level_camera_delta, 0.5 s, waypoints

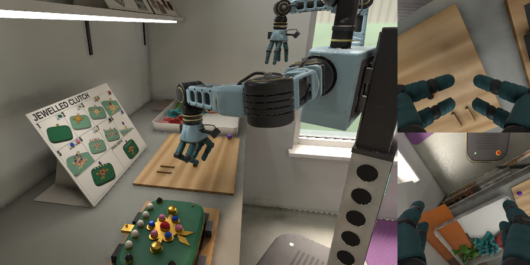R 362 149 1308, 0 100 0, -62 0 -78, 112, tips 19 -66 131, 19 66 131, -19 66 131, -19 -66 131. L -9 401 763, 6 100 -5, -59 -1 -80, 22, tips 19 19 109, 19 -19 109, -19 -19 109, -19 19 109. Base. Camera 476, 0 36 93, 100 0 0

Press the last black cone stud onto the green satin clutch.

R500500500500500500500 L513543588501488500499t500500500i500500500m500500500r500500500 B500500500
